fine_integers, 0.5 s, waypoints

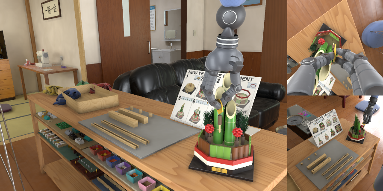R 658 -592 254, 11 15 -98, -80 59 0, 0, tips 0 -12 176, 15 9 177, -15 8 178. Camera -20 -967 476, 66 71 -25, 73 -69 -4
65761,-59249,25428,-13405,26547,1305,0,0,-1178,17576,1517,903,17741,-1517,807,17770

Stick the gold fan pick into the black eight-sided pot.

67325,-59667,21731,-13288,26631,1136,0,0,2,17061,1517,47,17394,-1517,-104,17360
